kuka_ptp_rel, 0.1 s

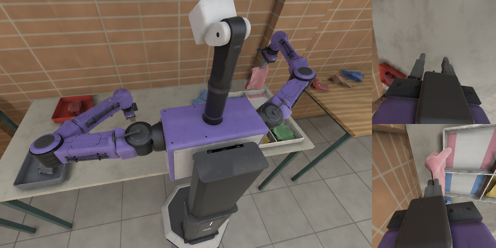R joints 113 63 69 55 -50 -96 105, 596 -576 1052, 26 0 -97, -96 -8 -26, 4. L joints 101 92 72 138 -85 -85 -8, 413 312 943, 35 -1 -94, -93 -14 -34, 44. Torso joints 754. Base. Camera -306 190 1667, 63 -17 -76, -23 -97 3

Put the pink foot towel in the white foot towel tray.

R: PTP_REL {A1 -0.74, A2 -0.89, A3 0.01, A4 -2.62, A5 0.77, A6 0.44, A7 -0.96}
R: GRIP(0.0)
